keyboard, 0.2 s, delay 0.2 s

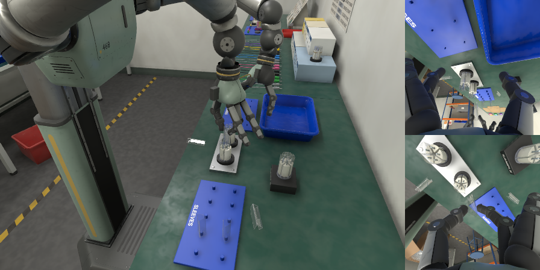R 56 408 606, -1 100 -8, 67 -6 -74, 15, tips 0 -18 145, 23 99 133, 0 15 147, -23 93 137. L 171 461 819, -22 93 -30, 80 0 -60, 105, tips 0 62 145, 23 -102 129, 0 -61 147, -23 -102 129. Base. Camera 568, -2 58 81, 100 3 0

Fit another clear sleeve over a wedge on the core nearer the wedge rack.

R> d9 r1 w24 j1 x15
